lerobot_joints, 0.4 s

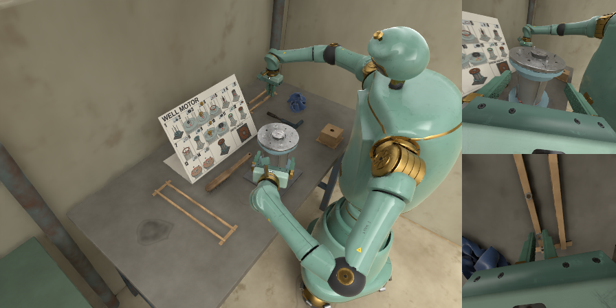R joints 75 64 -78 62 -122 92 -94, 510 -550 19, -1 0 -100, 90 -44 0, 15. L joints 36 58 -36 116 152 -61 122, 407 119 199, -3 -99 -14, -100 3 0, 108. Torso joints 280. Base. Camera 374 871 952, 18 -69 -70, -97 -24 -1
{"right_j1.pos": 75.5, "right_j2.pos": 63.8, "right_j3.pos": -77.7, "right_j4.pos": 62.0, "right_j5.pos": -122.0, "right_j6.pos": 91.7, "right_j7.pos": -93.6, "right_grip.pos": 14, "left_j1.pos": 35.8, "left_j2.pos": 57.8, "left_j3.pos": -36.4, "left_j4.pos": 116.3, "left_j5.pos": 152.5, "left_j6.pos": -61.4, "left_j7.pos": 121.6, "left_grip.pos": 98, "t1.pos": 280.3, "forward.pos": 0.0, "left.pos": 0.0, "turn_left.pos": 0.0}

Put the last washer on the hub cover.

{"right_j1.pos": 77.2, "right_j2.pos": 65.0, "right_j3.pos": -77.9, "right_j4.pos": 64.1, "right_j5.pos": -122.9, "right_j6.pos": 93.9, "right_j7.pos": -93.5, "right_grip.pos": 11, "left_j1.pos": 35.8, "left_j2.pos": 57.8, "left_j3.pos": -36.4, "left_j4.pos": 116.3, "left_j5.pos": 152.5, "left_j6.pos": -61.4, "left_j7.pos": 121.6, "left_grip.pos": 98, "t1.pos": 280.3, "forward.pos": 0.0, "left.pos": 0.0, "turn_left.pos": 0.0}
